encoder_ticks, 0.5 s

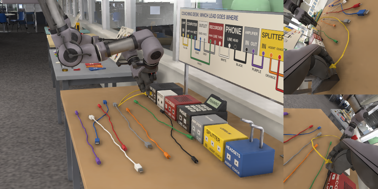R joints 13 -3 91 35 -96 -89, 470 -149 911, 14 1 -99, -5 100 0, 10, tips 15 35 124, 22 60 125, 5 59 126, -12 43 56, -28 40 51. L joints 21 1 66 41 -76 -107, 539 174 842, 33 -2 -94, 7 100 0, 10, tips 16 -35 124, 22 -61 125, 5 -59 125, -12 -43 56, -28 -40 51. Torso joints 603. Base. Camera 48 -1566 1291, 26 93 -26, 96 -27 0
2196,2016,3085,2445,951,1040,10,15,35,124,22,60,125,5,59,126,-12,43,56,-28,40,51,2288,2061,2803,2512,1189,831,10,16,-35,124,22,-61,125,5,-59,125,-12,-43,56,-28,-40,51,603,0,0,2048

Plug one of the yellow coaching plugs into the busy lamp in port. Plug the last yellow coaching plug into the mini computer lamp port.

2196,2016,3085,2445,951,1040,0,19,67,109,21,42,118,5,42,117,-12,43,56,-27,40,51,2282,2060,2810,2510,1200,843,16,17,-31,124,22,-66,125,5,-64,125,-12,-42,57,-28,-39,52,603,0,0,2048
